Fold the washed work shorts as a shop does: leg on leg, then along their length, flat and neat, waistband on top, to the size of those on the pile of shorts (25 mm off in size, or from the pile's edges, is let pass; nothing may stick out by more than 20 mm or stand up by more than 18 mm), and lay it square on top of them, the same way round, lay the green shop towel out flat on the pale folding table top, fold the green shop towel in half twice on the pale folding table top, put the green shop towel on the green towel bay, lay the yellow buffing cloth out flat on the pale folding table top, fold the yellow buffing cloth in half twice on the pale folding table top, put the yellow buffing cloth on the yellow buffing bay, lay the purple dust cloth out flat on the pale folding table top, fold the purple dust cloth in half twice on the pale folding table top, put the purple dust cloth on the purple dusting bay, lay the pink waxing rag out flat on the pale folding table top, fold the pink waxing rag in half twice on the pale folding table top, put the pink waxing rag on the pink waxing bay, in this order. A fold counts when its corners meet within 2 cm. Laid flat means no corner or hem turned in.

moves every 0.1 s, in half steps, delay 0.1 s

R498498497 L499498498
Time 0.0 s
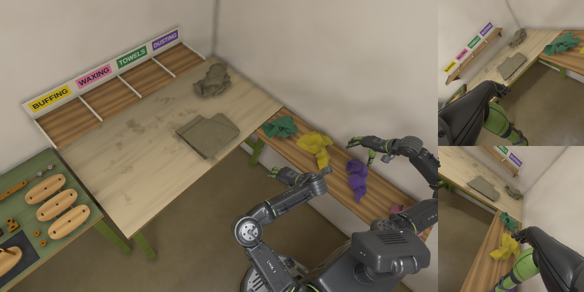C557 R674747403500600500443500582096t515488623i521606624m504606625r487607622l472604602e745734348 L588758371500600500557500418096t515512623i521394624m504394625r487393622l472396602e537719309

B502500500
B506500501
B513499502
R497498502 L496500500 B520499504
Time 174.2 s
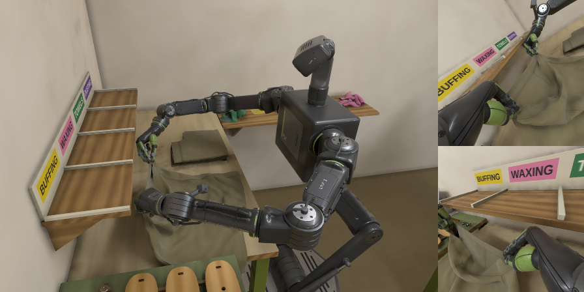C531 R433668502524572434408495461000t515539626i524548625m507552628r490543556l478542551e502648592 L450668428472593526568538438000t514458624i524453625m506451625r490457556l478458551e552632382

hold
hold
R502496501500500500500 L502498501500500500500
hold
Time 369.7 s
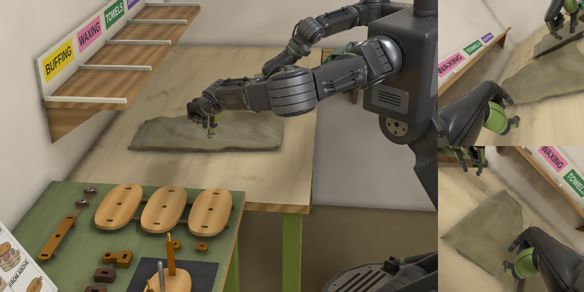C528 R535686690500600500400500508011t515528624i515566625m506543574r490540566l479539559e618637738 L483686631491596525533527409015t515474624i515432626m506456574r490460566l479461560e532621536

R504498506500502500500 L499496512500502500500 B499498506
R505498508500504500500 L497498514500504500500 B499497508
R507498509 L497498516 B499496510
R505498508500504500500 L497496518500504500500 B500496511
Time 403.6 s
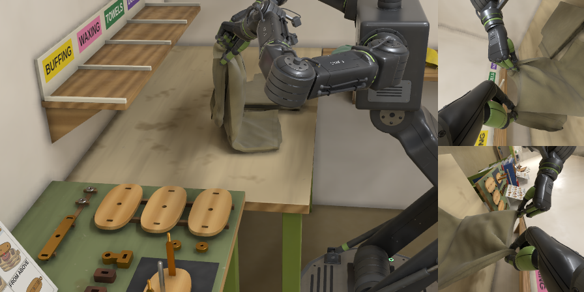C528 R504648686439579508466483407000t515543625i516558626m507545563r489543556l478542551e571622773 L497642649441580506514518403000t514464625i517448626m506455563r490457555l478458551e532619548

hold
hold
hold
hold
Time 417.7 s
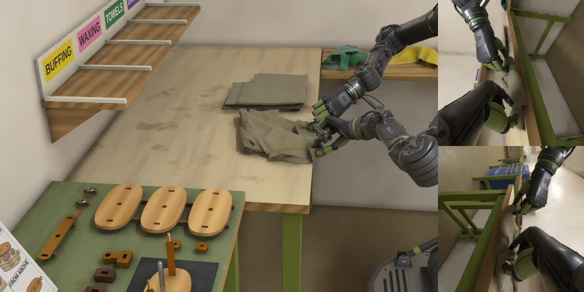C528 R563707676424563516467483407016t515525624i515569625m506543574r490540566l478539559e641669759 L560707637425566501514517402007t515469623i515436625m507456570r490459563l479460557e604665538

R522498500 L520494496m500500502
R536494501 L529492490t500499500i500501500
R544490501498500500500 L535488487
R542488505496504496500 L533486482502498494500t500505500i499496500m499500502r500501502l500500501
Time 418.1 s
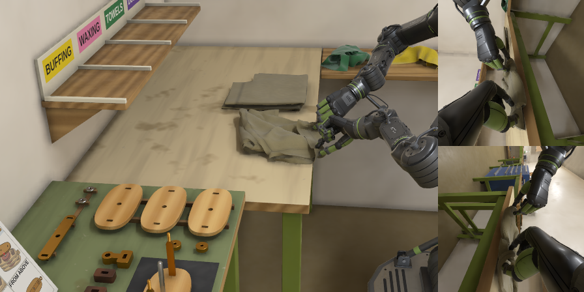C528 R567707676424563516467483407016t515525624i515569625m506543574r490540566l478539559e643669760 L564707636425566501514517402007t515469624i516436626m507457572r490459564l479460558e605665537

R533484509493508489500 L530482480505496490500t500507500i500494500
R527474510491510485500 L528476480505494486500i500495500
R523464512489512483500 L526468478505494482500l500501501
R521458516487514483500 L522462480507494483500
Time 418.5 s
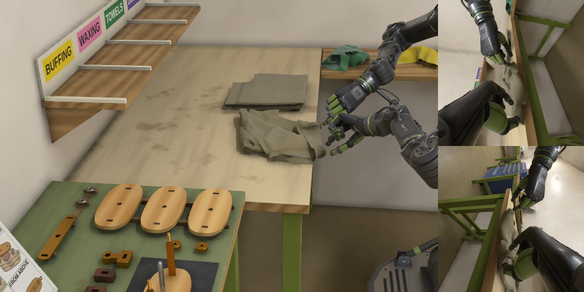C528 R576703678431570516460481411016t515525624i515569625m506543574r490540566l478539559e647666763 L572702631430572501518519404016t515475624i516432626m506456574r490460566l479460559e609661531

R517460517487514483500e497466516 L515466483505494486500
R511474511493508489500 L507480490503496492500
hold
R500498500 L500498500
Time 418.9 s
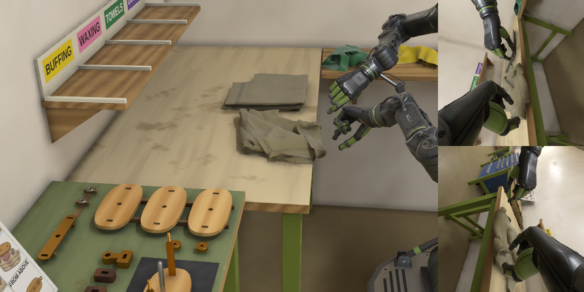C528 R579697681439577516451479415016t515525624i515569625m506543574r490540566l478539559e647662765 L574697629436577501523521405016t515475624i516431626m506456574r490460566l479461560e609657529

hold
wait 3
L500500500
hold
hold
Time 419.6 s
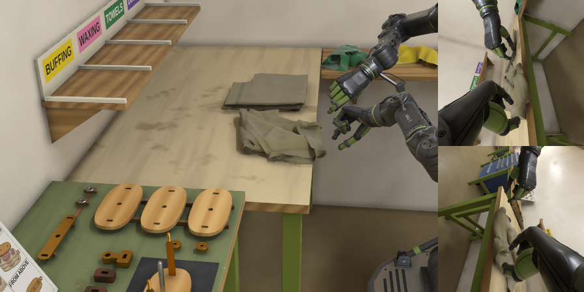C528 R579697681439578516451479415016t515525624i515569625m506543574r490540566l478539559e647662765 L574697629436577501523521405016t515475624i516431626m506456574r490460566l479461560e609657529

L502498500
hold
R496494496500498496500t500498500i500502500
R485488491499496492500
R473486488499492488500
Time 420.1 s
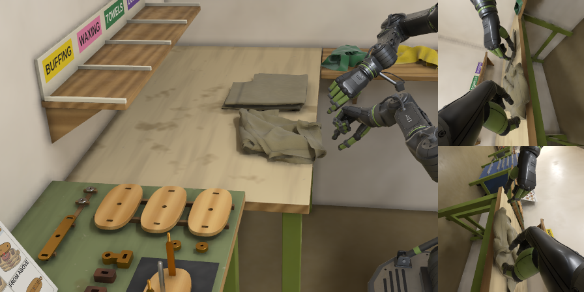C528 R577696680441579515452480415018t515523624i515571625m506544574r490540566l478539559e644660765 L574697629436577501523521405016t515475624i516431626m506456574r490460566l479461560e609657529

R463488485497490484500
R457488485498488480500
R455488485498486476500
R455488485498484474500
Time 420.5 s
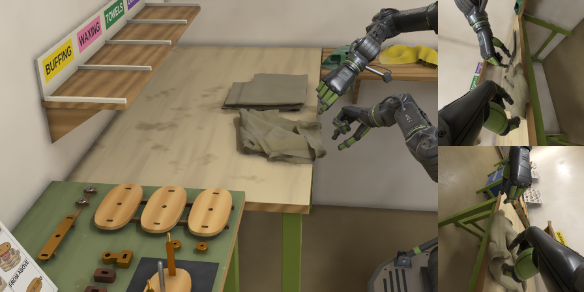C528 R569694677452587509457486411019t515523624i515571625m506544574r490540566l478539559e634654762 L574697629436577501523521405016t515475624i516431626m506456574r490460566l479461560e609657529

R453490486496484474500
R455500491498484476500
R456516493500484476500
R468532494502486480500
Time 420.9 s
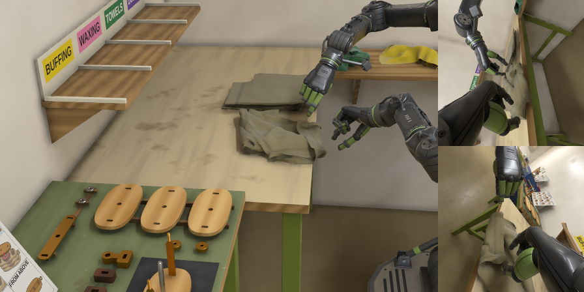C528 R560694674467594504465492407019t515523624i515571625m506544574r490540566l478539559e626648759 L574697629436577501523521405016t515475624i516431626m506456574r490460566l479461560e609657529

R488542497501492488500
R502542500500496496500
R504536500
R502524500
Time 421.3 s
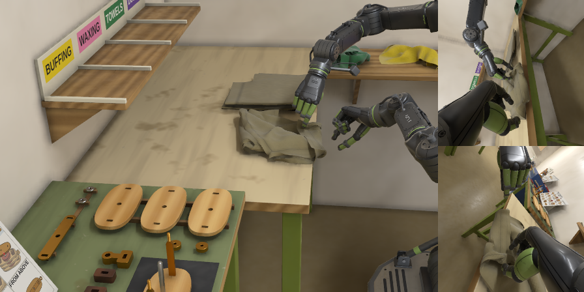C528 R557703674474597503470495405019t515523624i515571625m506544574r490540566l478539559e621650755 L574697629436577501523521405016t515475624i516431626m506456574r490460566l479461560e609657529

R500510500
hold
R502498500
hold
Rt500505500i500496500
R500498500
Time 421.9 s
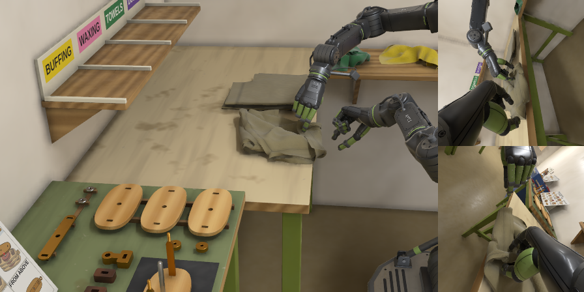C528 R557706674474596503470495405019t515523624i515571625m506544574r490540566l478539559e622651754 L574697629437577501523521405016t515475624i516431626m506456574r490460566l479461560e609657529

R498498502t500505500i500496500
Rt500504500i500496500
R500496502t500504500i500496500
Rt500504500i500495500
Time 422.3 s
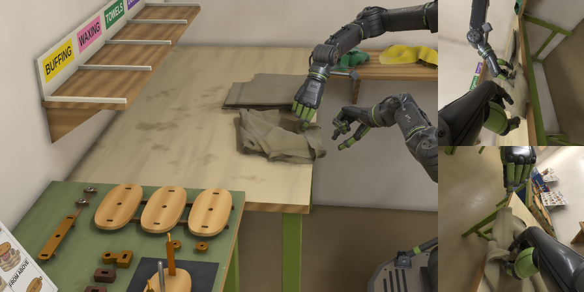C528 R557706674474596503470495405011t515529624i515566625m506544574r490540566l478539559e621651754 L574697629437577501523521405016t515475624i516431626m506456574r490460566l479461560e609657529

Rt500504500i500495500
Rt500504500i500495500
Rt500504500i501495500
Rt500504500i501495500
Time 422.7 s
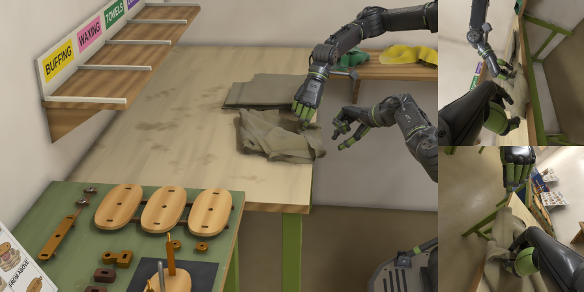C528 R556706674474596503470495405004t515533624i515561626m506544574r490540566l478539559e621651754 L574697629436577501523521405016t515475624i516431626m506456574r490460566l479461560e609657529

Rt500505500i501495500
Rt500505500i500495500
Rt500505500i500494500
Rt500505500i501494499
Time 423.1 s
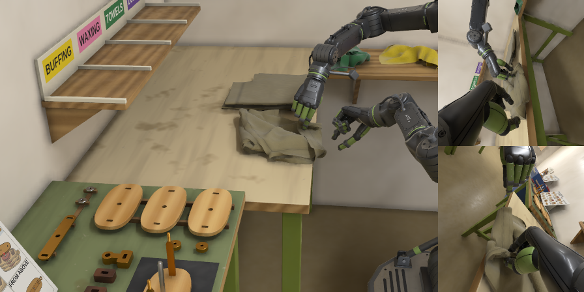C528 R556706674474596503470495405000t515538625i516556626m506544574r490540566l478539559e621651754 L574697629437577501523521405016t515475624i516431626m506456574r490460566l479461560e609657529

Rt500507499i501492498
Rt500508499
Rt500507498
Rt501512496i502488496m500500497r500500498l501500499
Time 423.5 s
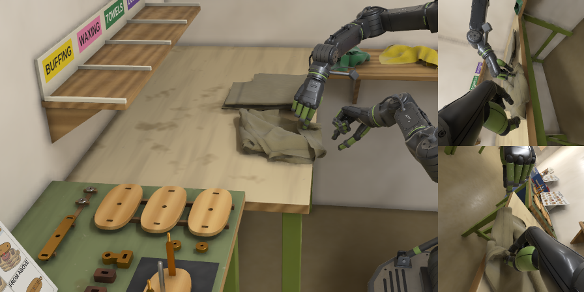C528 R556706674474596503470495405000t515539626i516555627m506544574r490540566l478539559e621651754 L574697629437577501523521405016t515475624i516431626m506456574r490460566l479461560e609657529

Rt501514495i503484495r500500497l501500497
Rm500500497
Rm500500497r500500497l501500497
Rm500500497r500500497
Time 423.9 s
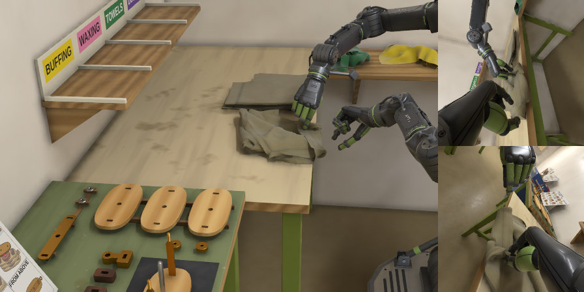C528 R556706674474596503470495405000t516538626i517554626m506544571r490540563l479539557e621651754 L574697629437577501523521405016t515475624i516431626m506456574r490460566l479461560e609657529

Rm500500497l500500498
Rm500500497r500500497l500500498
Rm500500497l500500498
R502494502m500500497r500501497l500501498
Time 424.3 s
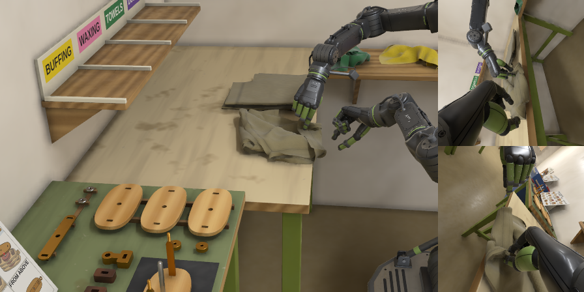C528 R556706674474596503470495405000t516538626i517554626m506544567r490540560l479539554e621651754 L574697629437577501523521405016t515475624i516431626m506456574r490460566l479461560e609657529

R502488504500502502500m500500497
R502478506l500501499
R503470508500502504500m500501498r500501499l500501499e505482510
R503464510500502506500
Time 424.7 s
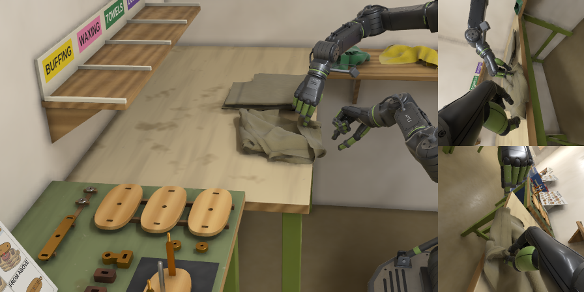C528 R556702675472596503468494405000t516538626i517554626m506544563r490541557l479541552e622649756 L574697629436577501523521405016t515475624i516431626m506456574r490460566l479461560e609657529

R503462510498504506500r499501499l500501499
R501460512498504504500r499501499
R499456512500504504500
R497458514500504504500r500501499
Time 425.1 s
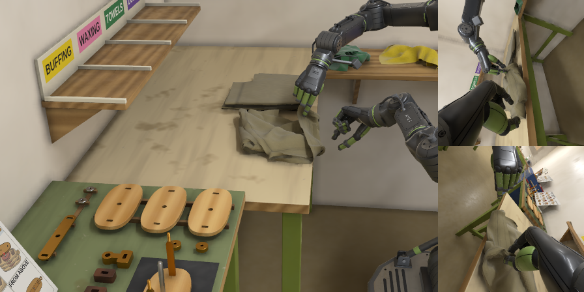C528 R556695677469595503466492406000t516538626i517554626m506545563r490542556l478542551e624647758 L574697629436577501523521405016t515475624i516431626m506456574r490460566l479461560e609657529

R497462516502504504500
R493466515502504504500
R491468515
R491472515500502502500
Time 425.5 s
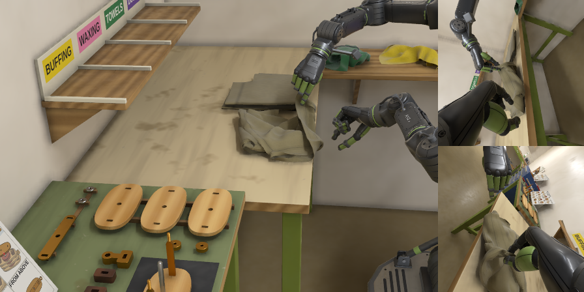C528 R555687680467594504464491407000t516538626i517554626m506545563r490543556l478542551e625643760 L574697629436577501523521405016t515475624i516431626m506456574r490460566l479461560e609657529

R493478512502502502500
R498488506502502502500
R500494502
hold
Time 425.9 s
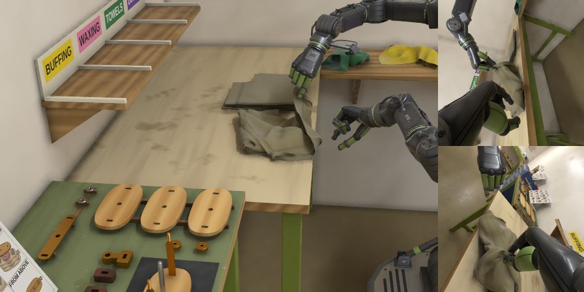C528 R553684683465594505463492408000t516538626i517554626m506545563r490543556l478542551e626642760 L574697629436577501523521405016t515475624i516431626m506456574r490460566l479461560e609657529

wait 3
R512502501500500502500
R522506500500502504500
R532512500502502504500
R540516503504504506500
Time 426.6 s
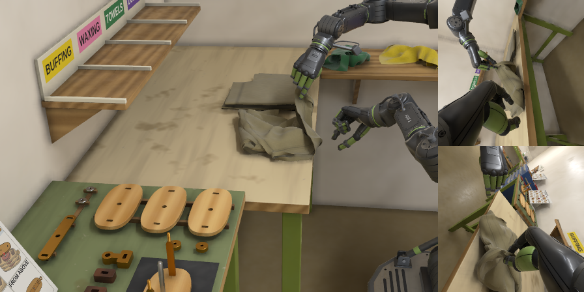C528 R555684683464593506462491408000t516538626i517554626m506545563r490543556l478542551e627642761 L574697629437577501523521405016t515475624i516431626m506456574r490460566l479461560e609657529

R544522503503504508500
R546526503503504508500
R544528501503504510500
R542530499505504512500e527520510
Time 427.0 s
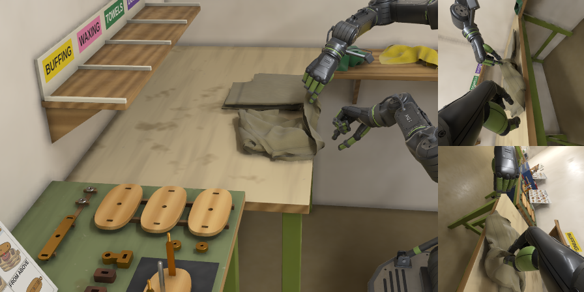C528 R563689683459591509460491409000t516538626i517554626m506545563r490543556l478542551e633645764 L574697629437577501523521405016t515475624i516431626m506456574r490460566l479461560e609657529

R540534501505504514500
R538538499505506516500
R538542497505506516500
R535542495507504517500
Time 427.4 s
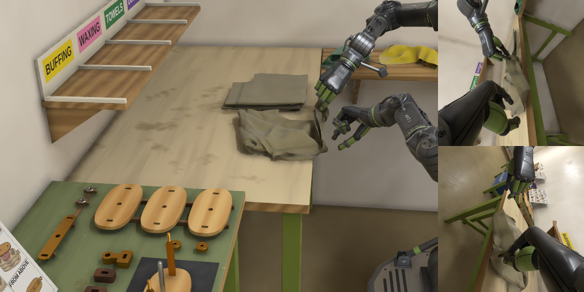C528 R571697684450586514458490410000t516538626i517554626m506545563r490543556l478542551e640651766 L574697629436577501523521405016t515475624i516431626m506456574r490460566l479461560e609657529

R529538494507502515500
R523534494507502515500
R518528495505502512500
R512522497503502508500
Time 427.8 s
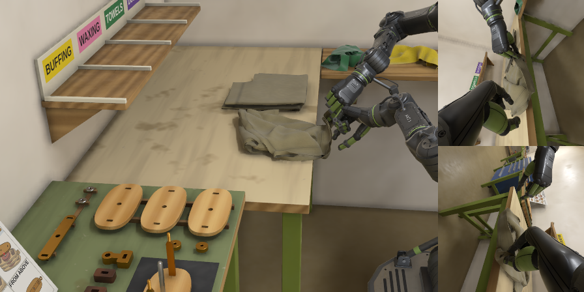C528 R577705683441579519457489410000t516538626i517554626m506545563r490543556l478542551e645660765 L574697629437577501523521405016t515475624i516431626m506456574r490460566l479461560e609657529

hold
R504502500
hold
hold
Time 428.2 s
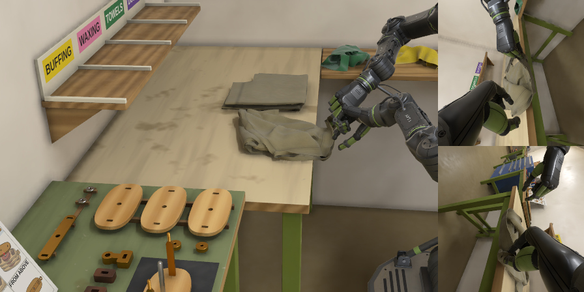C528 R579708682439576520457489411000t516538626i517554626m506545563r490543556l478542551e647664764 L574697629436577501523521405016t515475624i516431626m506456574r490460566l479461560e609657529

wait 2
Rt500514495i501487495
Rt500505497i500496498m500499504r500498502l500500502
Rt499492499i498510500m500499509r500498506l501497504
Rt500486499i498517500m500499509r500498509l500499506
Rt500485500i499515499m500500504l500499504
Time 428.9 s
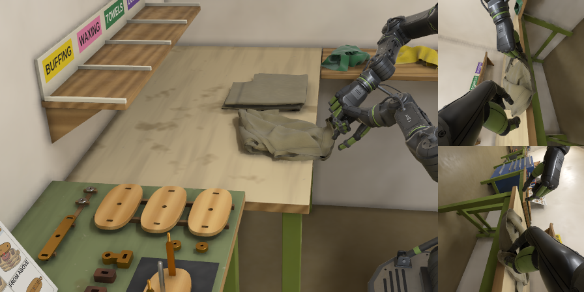C528 R579708682439576520457489411001t515535625i516558626m506544569r490541560l479540554e647664764 L574697629436577501523521405016t515475624i516431626m506456574r490460566l479461560e609657529

Rt500492500i499508499m500500502r500500504l500500502
Ri500501499m500500502r500500502l500500502
hold
R500496500m500500502
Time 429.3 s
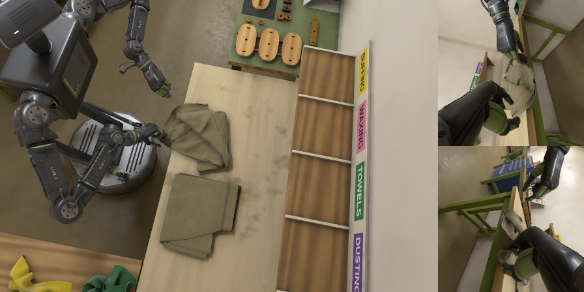C569 R455817371561576479544489589017t515524625i515569625m506543573r490540566l478540558e386773289 L460806424563577498478521595016t515475624i516431626m506456574r490460566l479461560e426766524

R500496498l501500501
Rl501499501
R500498498
R500498498l500499501
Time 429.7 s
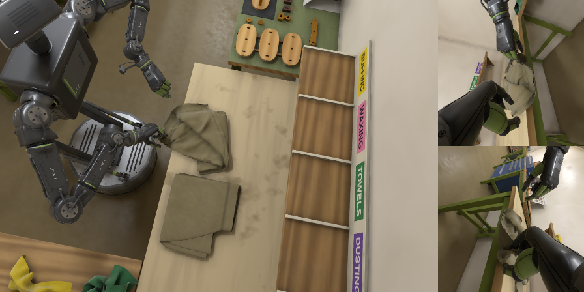C569 R455817370561577479544489589017t515524625i515569625m506543574r490540566l479540559e386772289 L460806424564577498478521595016t515475624i516431626m506456574r490460566l479461560e426766524

R500498496
R502496498
hold
R500498500
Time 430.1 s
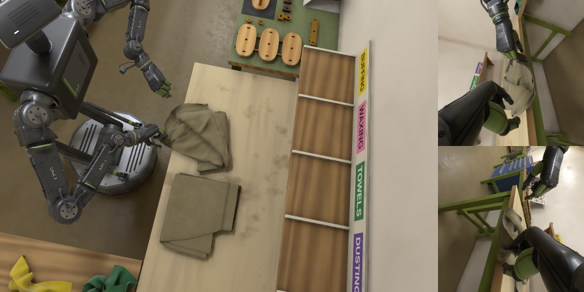C569 R455816370561576479544489589017t515524625i515569625m506543574r490540566l479539560e386772289 L460806424564577498478521595016t515475624i516431626m506456574r490460566l479461560e426766524

hold
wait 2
R496486500502500502500
R494472498503500508500
R496456498505502514500e519462489
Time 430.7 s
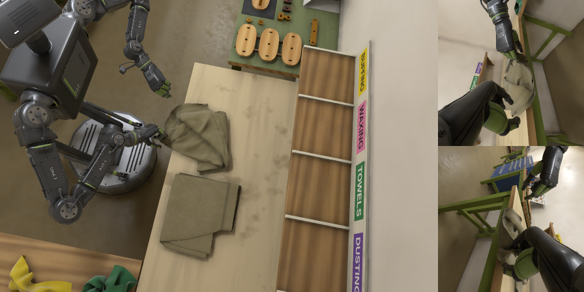C569 R455815370560578480544489589017t515524625i515569625m506543574r490540566l479539560e386770288 L460806424563577498478521595016t515475624i516431626m506456574r490460566l479461560e426766524

R498448500509504519500
R504450500511508521500
R514454503511512521500
R524458506511514521500
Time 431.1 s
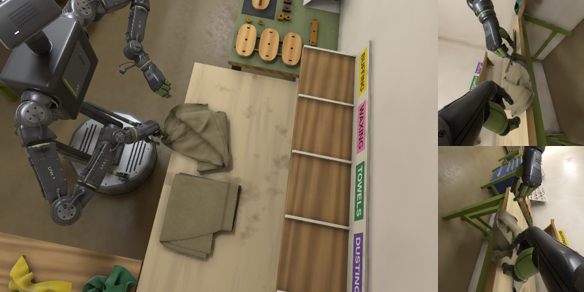C569 R455806369550585482549490587017t515524625i515569625m506543574r490540566l479539560e390763287 L460806424563577498478521595016t515475624i516431626m506456574r490460566l479461560e426766524

R530462508511514521500
R537466512511514521500
R543470517511514521500
R537478516509510515500
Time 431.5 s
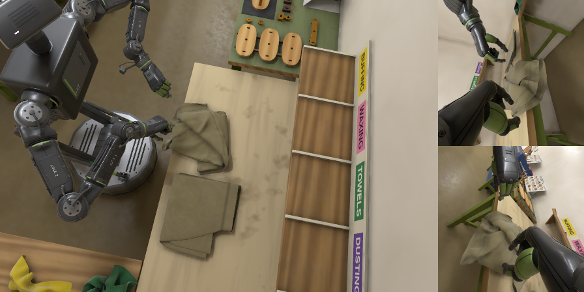C569 R462798372532594486560492580017t515524625i515569625m506543574r490540566l479539560e401758291 L460806424564577498478521595016t515475624i516431626m506456574r490460566l479461560e426766524

R527486514505508510500
R514494507
hold
hold
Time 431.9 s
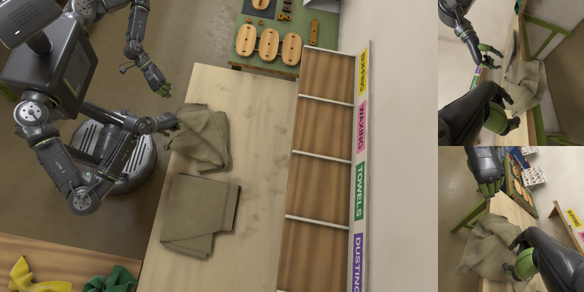C569 R467796374524596488564494576017t515524625i515569625m506543574r490540566l479539560e405758294 L460806424563577498478521595016t515475624i516431626m506456574r490460566l479461560e426766524

hold
R498498500502500500500
hold
hold
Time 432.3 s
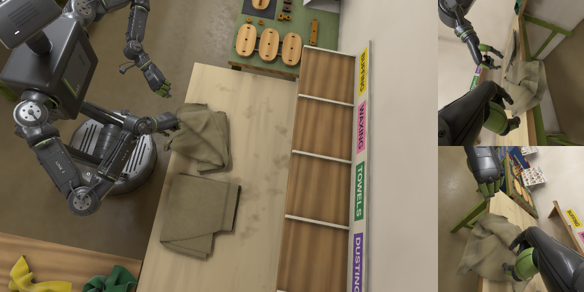C569 R467796374524596488564493576017t515524625i515569625m506543574r490540566l479539560e405758294 L460806424563577498478521595016t515475624i516431626m506456574r490460566l479461560e426766524

hold
hold
hold
hold
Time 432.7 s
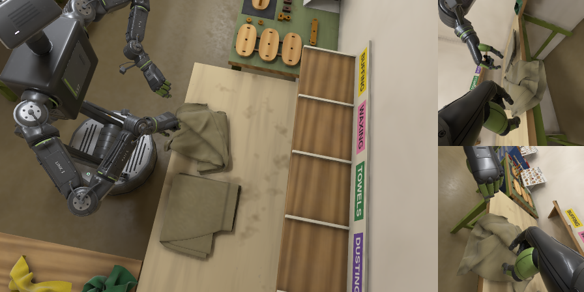C569 R467796374524596489564493576017t515524625i515569625m506543574r490540566l479539560e405758294 L460806424563577498478521595016t515475624i516431626m506456574r490460566l479461560e426766524

hold
hold
hold
hold
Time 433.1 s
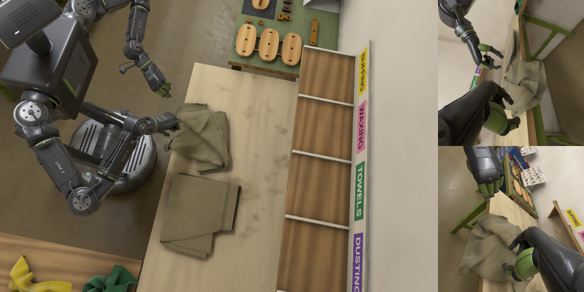C569 R467796374524596488564493576017t515524625i515569625m506543574r490540566l479539560e405758294 L460806424563577498478521595016t515475624i516431626m506456574r490460566l479461560e426766524

hold
hold
hold
R509500509 L499500508496498502500
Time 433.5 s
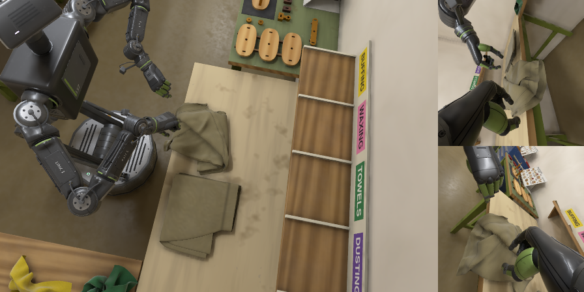C569 R467796374524596488564493576017t515524625i515569625m506543574r490540566l479539560e405758294 L460806424563577498478521595016t515475624i516431626m506456574r490460566l479461560e426766524

R521502517502502504500 L499500516490494503500
R530502526504504506500 L501502522484490505500
R534502532506504506500e538500531 L502504526480488507500
R540502537505506508500 L504506530476486506500
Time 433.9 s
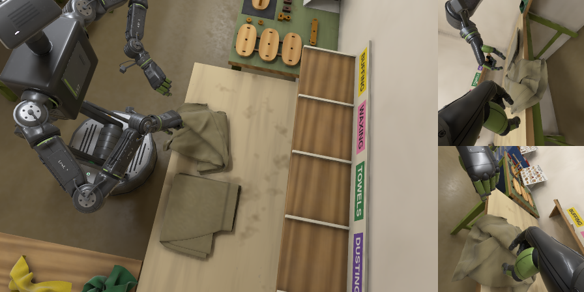C569 R471797377522597489566494575017t515524625i515569625m506543574r490540566l479539560e409759297 L460807427562579495473526593017t515475624i516431626m506456574r490460566l479461560e422765528

R543502541505506508500 L504506532474486506500
R545500545505506508500 L502506534473486508500
R545500545507506509500 L500508534473486508500
R545500545507506509500 L498508532474486506500
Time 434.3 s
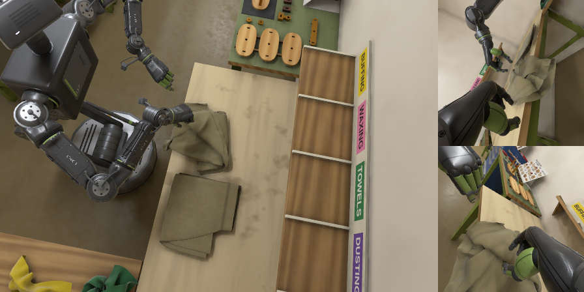C569 R480798386515599492569495572017t515524625i515569625m506543574r490540566l479539560e419759306 L461809434558580487462541583017t515475624i516431626m506456574r490460566l479461560e412762534

R545502545506506506500 L496510530472486504500
R543504547504506506500 L494512530470488500500
R541504549504506506500 L494514532470490496500
R537506551506506504500 L492514530470492496500
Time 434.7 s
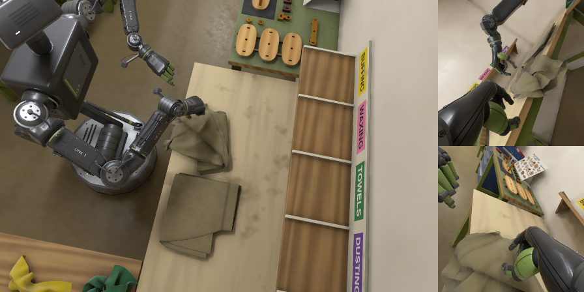C569 R491799398507600496573498568017t515524625i515569625m506543574r490540566l479539560e429760322 L461811441558577474453558566017t515475624i516431626m506456574r490460566l479461560e403759539

R533508548506506504500 L490514525470492496500
R529510546504506504500 L488514523472492496500
R527506544504506504500e520492555 L489514519474494496500
R522504536502504504500 L491512515480494497500
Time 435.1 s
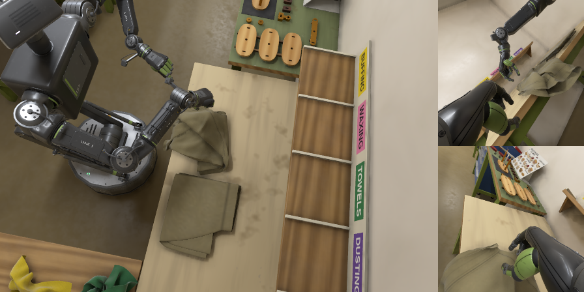C569 R498801408503600499576498566017t515524625i515569625m506543574r490540566l479539560e433760331 L459814446561570463451570552017t515475624i516431626m506456574r490460566l479461560e400759540

R516502525502502502500 L491508511486496499500
R507502513502502500500 L494504506492498499500
R502498504
hold
